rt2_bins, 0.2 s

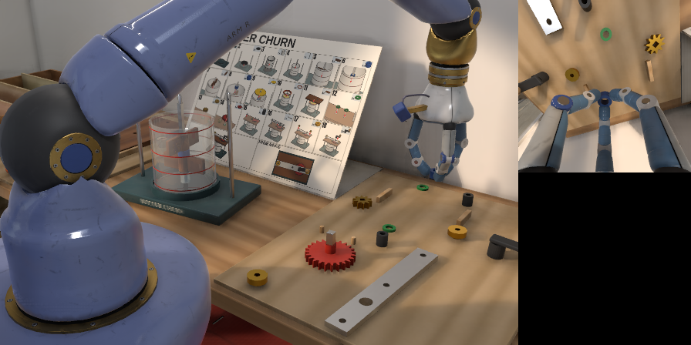R 646 -149 99, 0 0 -100, 79 62 0, 17, tips 0 -15 147, 14 9 146, -15 9 146. Base. Camera -221 -488 475, 70 59 -39, 64 -77 -1

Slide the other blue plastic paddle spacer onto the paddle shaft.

0 117 151 144 128 127 140 251 128 128 128 128 128 128 128 128 128 128 128 128
